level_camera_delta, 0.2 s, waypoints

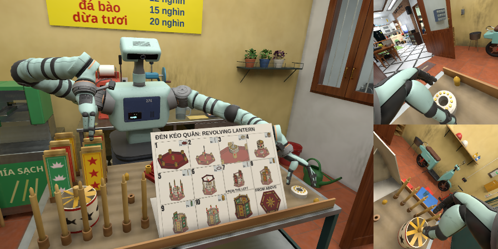R -264 243 588, -1 100 0, 31 0 -95, 21, tips 13 16 104, 13 63 105, 5 36 62. L 439 457 696, -4 87 -50, -100 0 9, 78, tips 13 6 104, 18 -84 106, 3 -85 105. Base. Camera 510, 1 33 94, 100 -3 0

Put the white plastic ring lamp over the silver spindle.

R500500500500500500501t500500500i500500500m500500500 L499505499500500500498t500499500i500499499m500501500 B500500500
